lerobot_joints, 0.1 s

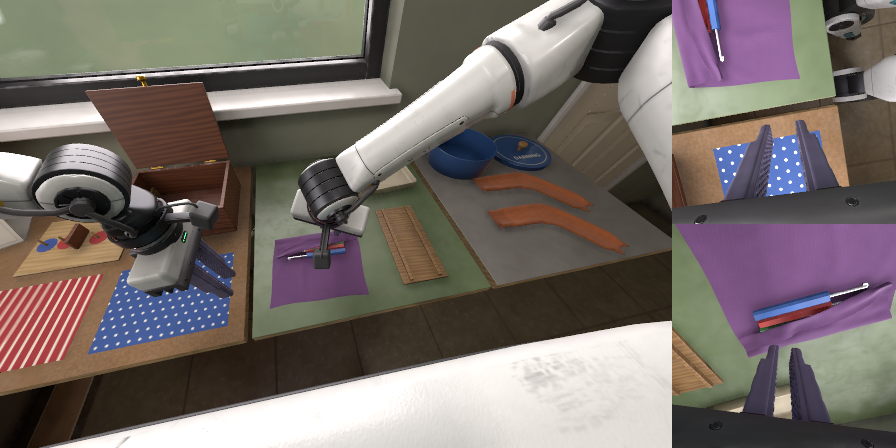R joints 113 12 -124 114 -107 64 -48, 461 -60 67, 43 -8 -90, 41 90 12, 14. L joints 118 48 -124 127 -80 61 -20, 354 165 88, 0 -14 -99, -100 1 0, 28. Torso joints 304. Base. Head -10 52. Camera 144 -13 496, 61 -11 -79, -17 -98 0
{"right_j1.pos": 112.7, "right_j2.pos": 12.1, "right_j3.pos": -124.2, "right_j4.pos": 113.9, "right_j5.pos": -106.9, "right_j6.pos": 64.2, "right_j7.pos": -48.2, "right_grip.pos": 11, "left_j1.pos": 117.5, "left_j2.pos": 48.4, "left_j3.pos": -124.4, "left_j4.pos": 127.1, "left_j5.pos": -80.0, "left_j6.pos": 61.4, "left_j7.pos": -19.9, "left_grip.pos": 22, "t1.pos": 303.9, "forward.pos": 0.0, "left.pos": 0.0, "turn_left.pos": 0.0, "pan.pos": -10.1, "tilt.pos": 52.0}

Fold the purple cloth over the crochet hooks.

{"right_j1.pos": 111.9, "right_j2.pos": 13.9, "right_j3.pos": -123.1, "right_j4.pos": 112.1, "right_j5.pos": -103.0, "right_j6.pos": 64.5, "right_j7.pos": -46.6, "right_grip.pos": 11, "left_j1.pos": 116.8, "left_j2.pos": 47.1, "left_j3.pos": -123.9, "left_j4.pos": 125.7, "left_j5.pos": -79.7, "left_j6.pos": 61.2, "left_j7.pos": -19.9, "left_grip.pos": 22, "t1.pos": 304.0, "forward.pos": 0.0, "left.pos": 0.0, "turn_left.pos": 0.0, "pan.pos": -10.2, "tilt.pos": 52.0}
